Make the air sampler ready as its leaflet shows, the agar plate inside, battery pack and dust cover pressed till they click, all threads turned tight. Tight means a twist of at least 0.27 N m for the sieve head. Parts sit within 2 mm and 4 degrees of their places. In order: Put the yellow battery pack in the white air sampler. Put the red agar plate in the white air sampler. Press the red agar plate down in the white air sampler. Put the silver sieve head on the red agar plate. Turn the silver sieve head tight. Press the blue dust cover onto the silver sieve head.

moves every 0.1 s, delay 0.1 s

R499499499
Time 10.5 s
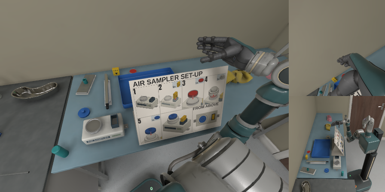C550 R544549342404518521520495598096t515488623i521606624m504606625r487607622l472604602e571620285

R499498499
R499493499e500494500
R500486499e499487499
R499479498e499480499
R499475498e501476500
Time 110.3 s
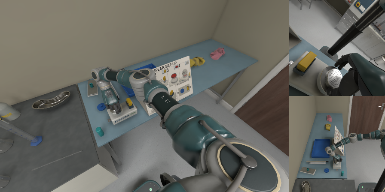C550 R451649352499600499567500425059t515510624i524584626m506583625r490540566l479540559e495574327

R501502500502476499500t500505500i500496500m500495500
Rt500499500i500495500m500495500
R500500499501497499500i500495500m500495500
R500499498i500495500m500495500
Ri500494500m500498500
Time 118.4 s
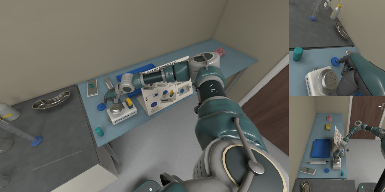C550 R449643352498600499404499529072t515488623i516606624m506544576r490540566l479539559e549563334

hold
R498497499t500505501i499496501
R496492501498502501500t500510502i499490502
R491485506495505502500t500512501i500489501
R486478513492508503500t500513500i500487500
R478476520490511505500t500510500i500489500
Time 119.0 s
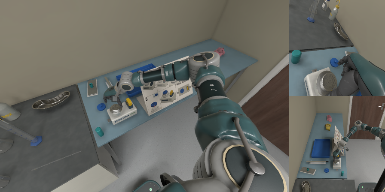C550 R446639354497600494406499533055t515499625i515594626m506543574r490540566l479539559e547562335

R471478527487514506500t500511500i500488500
R468490530486516508500t500513500i500488500e470508504
R469508530486517509500t500511500i500490500
R475529526486517510500t500508500i500495500
R481544520487517511500t500502500i500497500
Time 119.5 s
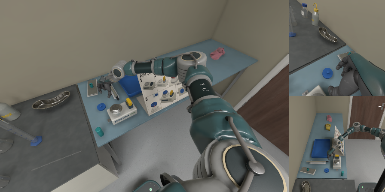C550 R431635367481595474417499556028t515517625i515576625m506543574r490540566l479539559e534568336

R487552515488517511500t500502500
R491551510490515510500t501503499i501493499
R495543506492512507500t500501500i500499500
R497531503495508505500
R498518501498505503500
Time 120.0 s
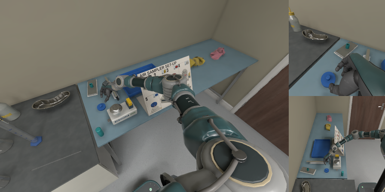C550 R424657373459583463434500575023t515520624i515573625m506543574r490540566l479539559e525588329

hold
R500501499
hold
hold
R495502496t500503500i500498500
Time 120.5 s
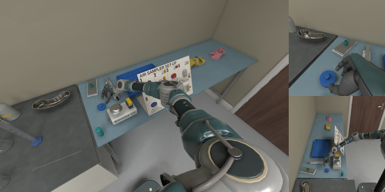C550 R424660374456582464436500577025t515519625i515574625m506543574r490540566l479539559e524590328

R490506494500501500500t500504499i500496499
R484512492t501508499i501492499m500500498r500501498l500501498
R481516491t500500499i499500500m500501500r499500500l501500500
R483518491t500503500i500497500
R490518494t499499501i499501501m500500502r500500501l500500501
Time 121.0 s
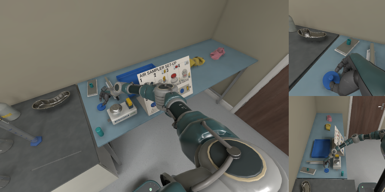C550 R417666371456582463436500577018t515524624i515570625m506544573r490540565l479539559e515595325

R497513497t500502500i500497500m500500501
R500509498t500499500i500501500
R500503498
Ri500501500
R500499498500500500500
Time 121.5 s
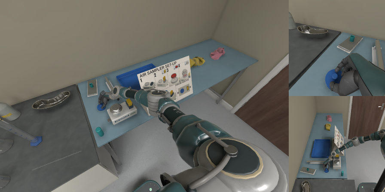C550 R416671371456582464436500577017t515524624i515570625m506544574r490540566l478539559e512598322

Rt500501500i500498500
Rt500504500i500496500
Ri499496500
Ri499495500
Rt499503500i500495500
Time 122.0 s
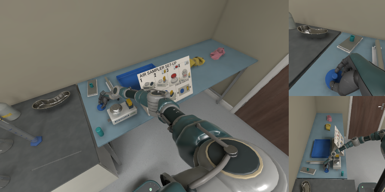C550 R416671371456582463436500577013t516528624i515567625m506544574r490540566l478539559e512598322

Rt499503500i500494500
Ri501494500
Rt500503500i501494500
Rt500503500i500499499
Rt500501500i500496499
